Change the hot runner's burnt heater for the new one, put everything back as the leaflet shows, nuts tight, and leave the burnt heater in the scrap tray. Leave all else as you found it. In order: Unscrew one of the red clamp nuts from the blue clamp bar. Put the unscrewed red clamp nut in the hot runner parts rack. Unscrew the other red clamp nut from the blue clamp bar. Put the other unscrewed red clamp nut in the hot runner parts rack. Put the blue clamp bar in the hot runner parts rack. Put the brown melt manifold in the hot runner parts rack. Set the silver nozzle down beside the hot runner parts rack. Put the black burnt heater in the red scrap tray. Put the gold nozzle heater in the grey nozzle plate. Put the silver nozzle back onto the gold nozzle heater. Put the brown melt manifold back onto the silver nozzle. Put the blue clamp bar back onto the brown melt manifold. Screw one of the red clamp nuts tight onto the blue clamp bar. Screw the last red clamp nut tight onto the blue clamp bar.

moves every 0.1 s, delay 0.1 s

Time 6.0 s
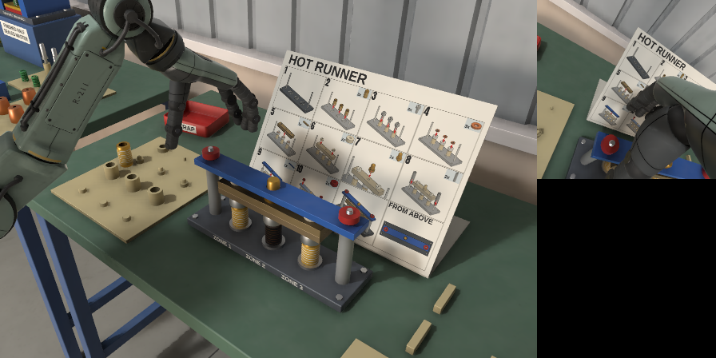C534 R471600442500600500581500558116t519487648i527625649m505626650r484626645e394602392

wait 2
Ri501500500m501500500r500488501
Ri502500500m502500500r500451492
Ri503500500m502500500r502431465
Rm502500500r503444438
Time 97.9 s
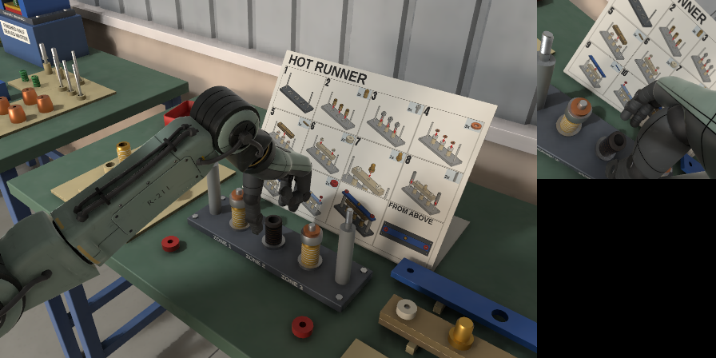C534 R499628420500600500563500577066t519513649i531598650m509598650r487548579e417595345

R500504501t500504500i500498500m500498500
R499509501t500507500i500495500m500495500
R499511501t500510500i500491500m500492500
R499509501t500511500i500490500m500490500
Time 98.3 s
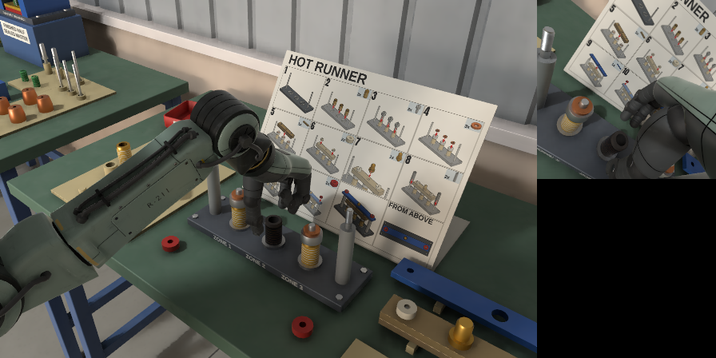C534 R499630420500600500563500577060t520517649i531596650m509596650r487548579e417595344

R500506500t500510500i500489500m500489500
Rt500509500i500490500m500489500
Rt500509500i500490500m500489500
R500499500500501500500t500509500i500495500m500495500
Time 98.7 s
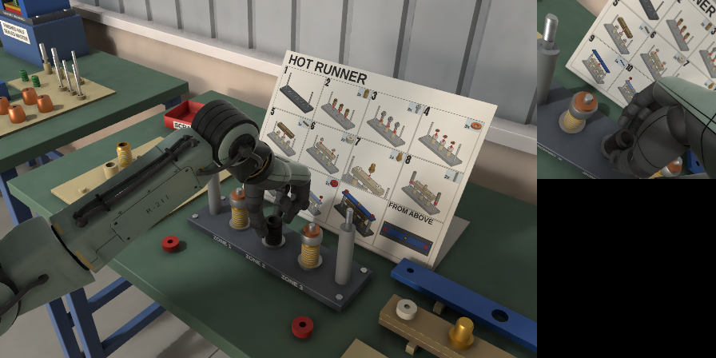C534 R499633420500600500563500577034t520530649i531582650m508582650r487548579e416595344

Rt500503500i500495500m500495500
R500499501500499500500t500506498i499496499m499495498
R500496501t502524491i498487496m499486494r500501497
R500491500t505541482i497481492m499480490r500500496
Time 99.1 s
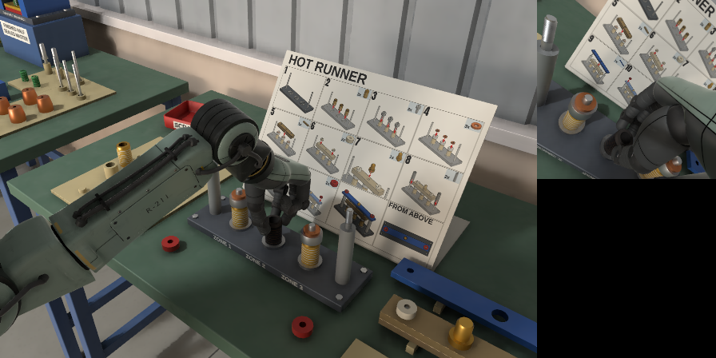C534 R499632420500600500563500577023t520535649i531576650m508576650r487548579e416595344

R500486500t506544479i497478491m499478489
R499482500t506544479i496477491m498476489r500500497
R498476503501498499500i496477491r500500497
R497472508501497499500t505541480m500478489r500500497
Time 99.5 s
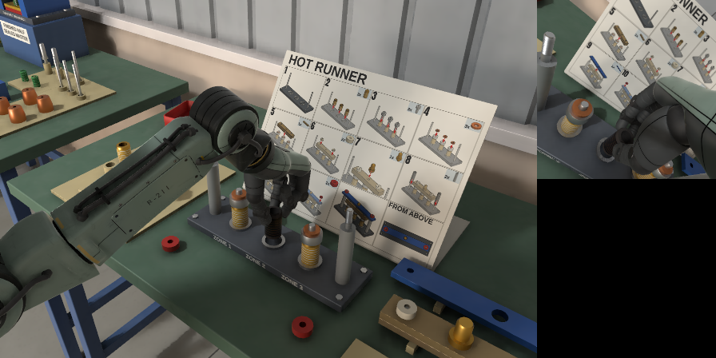C534 R499627420500600500563500578018t520538648i531575649m507575649r487548575e417595345

R493470515501496500500t504538483i497479492m503483491r500501497
R489472524502496500500t502533486i496481493m502485493r500501497
R485480534502496499500t501529489i496484495m499486494r500501497
R481487541502496499500t500526491i497486496m499487495r500501497
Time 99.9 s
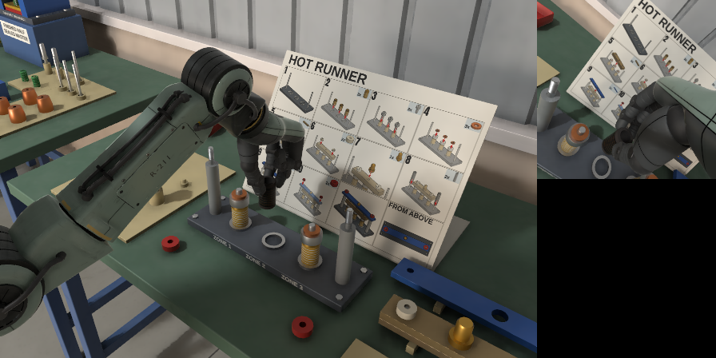C534 R496614427502600503559497581018t521538648i532575650m508574649r487549571e422595349

R480492546502496500500t500523492i497487496m500488495
R480495547502496500500t500520493i497488496m500489495r500502498
R481496547502496499500t500519494m500490496
R481496548503496499500t501522493i498487496m500489495
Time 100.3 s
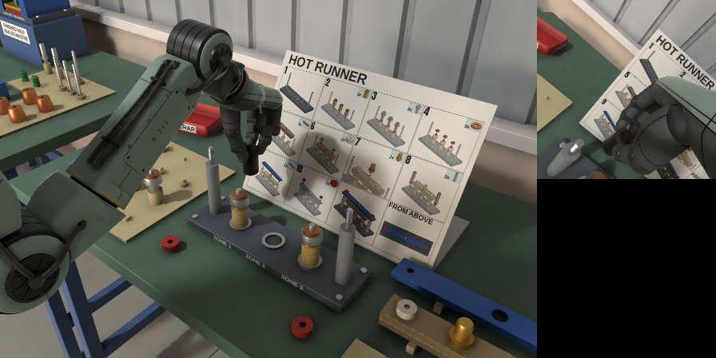C534 R487610447502600505554495584019t520537648i531576650m508574650r487551568e426594357

R481496548503496499500t501526491i498486495m500487494
R481497547503496499500t502528490i497485495
R481498547503495499500
R481499547503496499500m500486494
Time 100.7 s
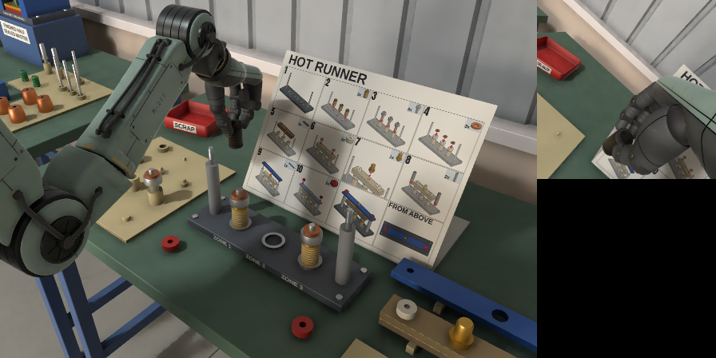C534 R479609469504600508548491587019t520537648i532575650m508574650r487552567e428591368

R481499547503496499500
R480499547503496499500
R480501547503496499500
R480504547503496499500
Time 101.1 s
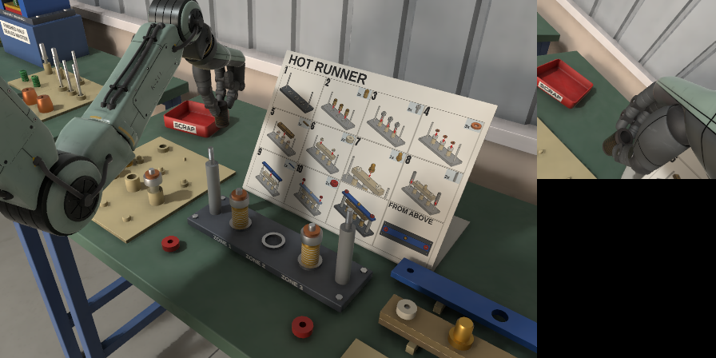C534 R470609490505599511542488590019t520537648i531575650m508574650r487552567e429586381

R480505546503496499500
R480505546503496499500
R481507546503496499500
R481510545503496499500
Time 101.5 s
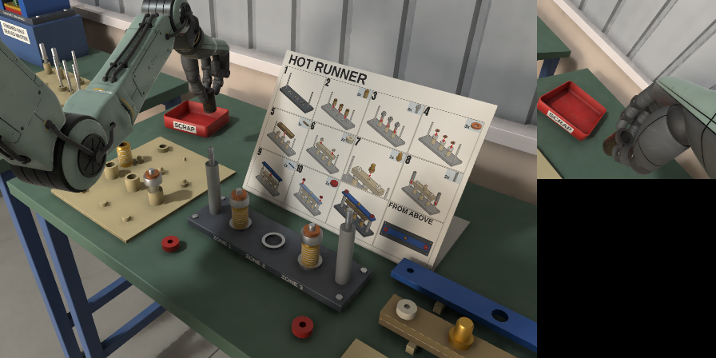C534 R461611512505599514536485592019t520537648i531575650m508574650r487552567e429580394

R482514542503496499500
R485517538503496499500
R487519532503496499500
R490519526503497500500
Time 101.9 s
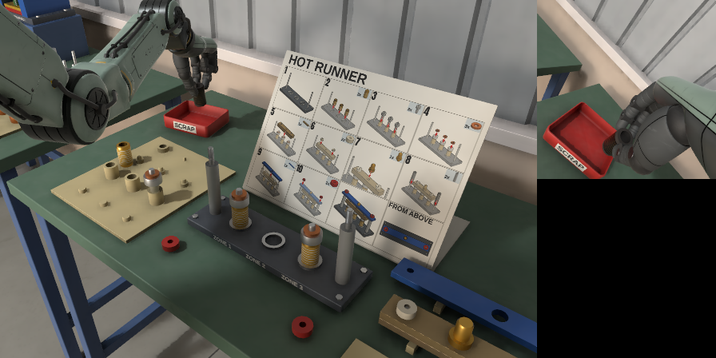C534 R453617531506598517530482594019t520537648i531575650m508574650r487552567e428570408

R493517520503498500500t501527490m499487494
R496515514502498499500
R499512507
R501508502t502528490i497485495m500486494
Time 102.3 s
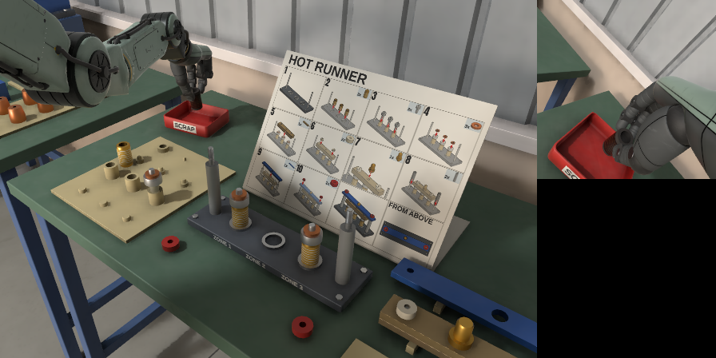C534 R449625541505598519526480594019t519537648i531575650m507574650r487552567e427561417

R501504500501500500500
hold
hold
R501500499
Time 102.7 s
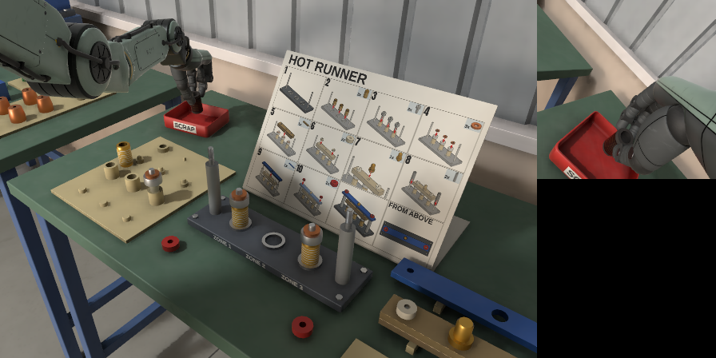C534 R449628542506598520526479594019t519537648i531575650m507574650r487552567e428560418

hold
hold
R500501500
R500507500e500509499
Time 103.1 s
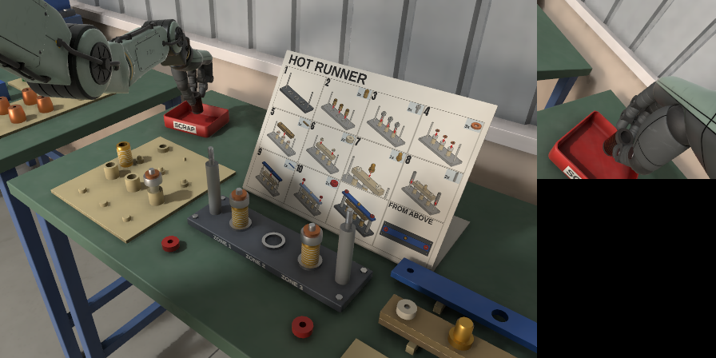C534 R450628542506598520526479594019t519537648i531575650m507574650r487552567e428560418

R500514500e500518499
R500518499e500521499
R500513500e500516499
R500507500e500508500
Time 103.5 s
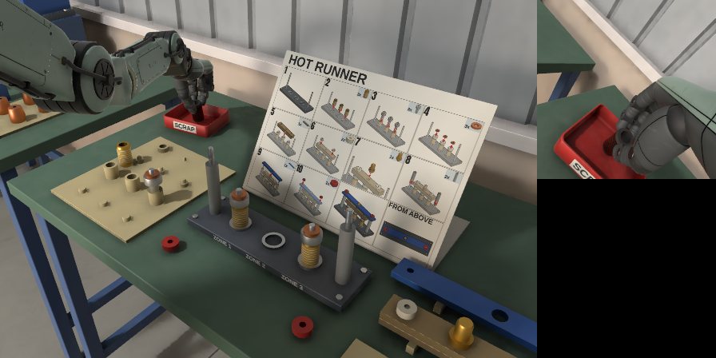C534 R449634542506598520526479594019t519537648i531575650m507574650r487552567e428566418

hold
Rt501528489i497484494
hold
hold
